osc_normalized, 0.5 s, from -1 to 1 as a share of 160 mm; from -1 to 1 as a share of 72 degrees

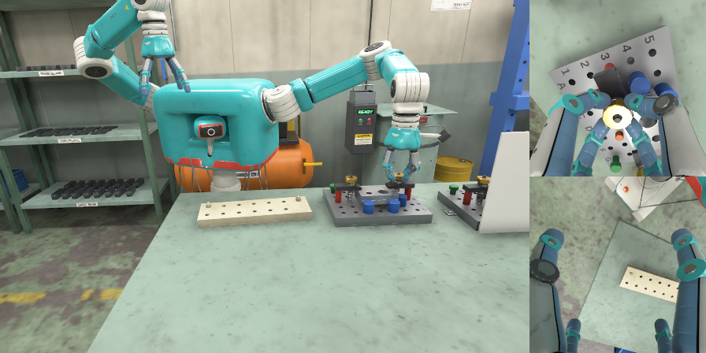R 352 41 320, 0 0 -100, 0 100 0, 126, tips 0 -73 123, 72 0 123, 0 72 123, -72 0 123. L 248 642 94, 0 0 -100, 70 72 0, 24, tips 0 18 123, 19 0 123, 0 -19 123, -19 0 123. Base. Camera 1062 601 395, -87 -35 -36, -36 93 -4

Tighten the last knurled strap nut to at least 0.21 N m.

[0.000, 0.000, 0.000, 0.000, 0.000, 0.000, -1.00, 0.000, 0.000, 0.000, 0.000, 0.000, 0.000, 0.000, 0.000, 0.000, 0.000, 0.000, 0.000, -0.002, -0.005, -0.002, -0.001, -0.001, -0.765, 0.85, 0.000, 0.000, 0.000, 0.000, 0.000, 0.000, 0.000, 0.000, 0.000, 0.000, 0.000, 0.000, 0.000, 0.000, 0.000]
